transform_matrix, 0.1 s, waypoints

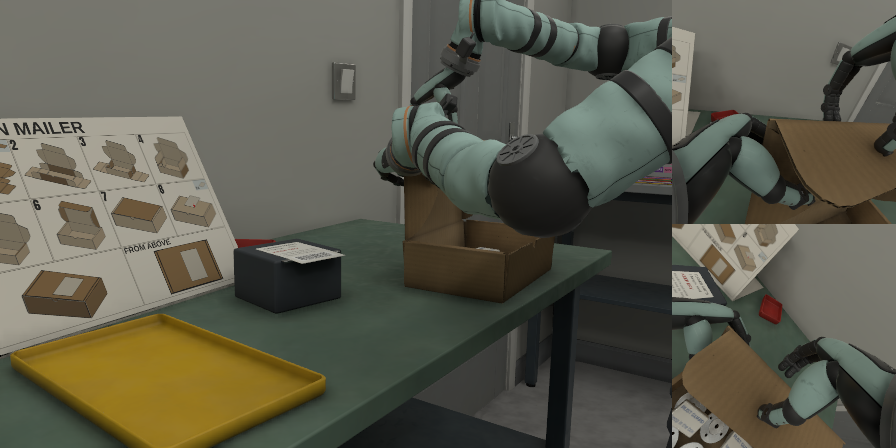R 552 -50 229, -14 0 -99, 99 -1 -14, 47, tips 12 9 104, 18 69 105, 4 69 105. L 567 0 168, -1 -87 -49, -100 1 0, 35, tips 12 -2 104, 18 -49 106, 4 -49 105. Base. Camera 96 916 276, 55 -82 -18, -83 -56 0
right matrix: 0.007 0.989 -0.145 0.552 1.000 -0.008 -0.002 -0.050 -0.003 -0.145 -0.989 0.229; gripper: 0.047; thumb: 0.012 0.009 0.104; index: 0.018 0.069 0.105; middle: 0.004 0.069 0.105
left matrix: -0.007 -1.000 -0.012 0.567 -0.494 0.014 -0.869 0.000 0.869 -0.001 -0.494 0.168; gripper: 0.035; thumb: 0.012 -0.002 0.104; index: 0.018 -0.049 0.106; middle: 0.004 -0.049 0.105
base: 0.000 0.000 0.000

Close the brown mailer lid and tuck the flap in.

right matrix: 0.007 0.990 -0.141 0.553 1.000 -0.007 -0.002 -0.050 -0.003 -0.141 -0.990 0.228; thumb: 0.011 0.009 0.105; index: 0.017 0.069 0.105; middle: 0.004 0.068 0.106
left matrix: -0.004 -1.000 -0.012 0.567 -0.506 0.013 -0.863 0.000 0.863 0.003 -0.506 0.168; gripper: 0.026; thumb: 0.013 -0.004 0.104; index: 0.018 -0.043 0.106; middle: 0.003 -0.044 0.105
